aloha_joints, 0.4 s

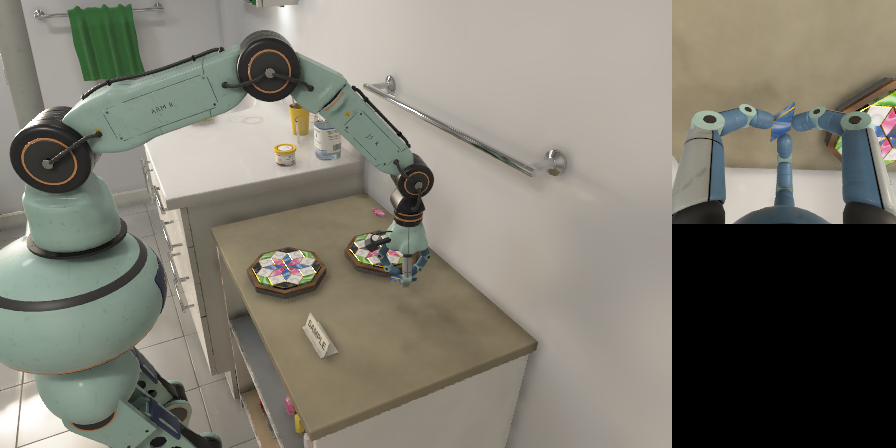R joints 15 62 71 2 43 -78, 593 -163 59, 0 0 -100, 47 88 0, 21, tips 0 -21 133, 15 9 132, -15 9 131. Torso joints 319. Base. Camera 73 -916 732, 37 78 -51, 90 -43 -1
[0.263, 1.076, 1.237, 0.028, 0.759, -1.366, 0.15, 0.000, -0.021, 0.133, 0.015, 0.009, 0.132, -0.015, 0.009, 0.131, 0.319, 0.000, 0.000, 0.000]

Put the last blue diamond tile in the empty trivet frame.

[0.263, 1.077, 1.237, 0.028, 0.760, -1.367, 0.04, 0.000, -0.014, 0.129, 0.013, 0.003, 0.129, -0.013, 0.004, 0.129, 0.319, 0.000, 0.066, 0.001]
